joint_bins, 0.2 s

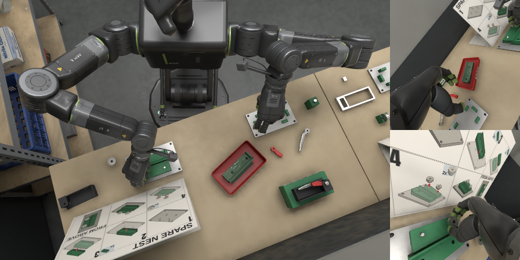R joints 130 31 -118 115 73 -80 109, 510 -137 50, 0 0 -100, 90 -43 0, 21, tips 16 29 124, 23 65 125, 5 64 125, -10 41 58, -21 40 53. L joints 138 75 -80 140 100 -95 62, 330 246 192, 0 0 -100, -100 8 0, 52, tips 15 -13 124, 23 -80 125, 6 -81 125, -10 -41 66, -21 -39 59. Torso joints 180. Base. Camera 574 45 1009, -23 0 -97, -1 100 0

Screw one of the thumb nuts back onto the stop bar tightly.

127 122 129 122 135 118 142 16 128 128 128 129 127 128 128 128 128 128 129 126 128 129 126 128 128 128 128 128 128 128 137 128 128 128 128 128 128 128 128 128 128 128 128 128 128 128 128 128 128 128
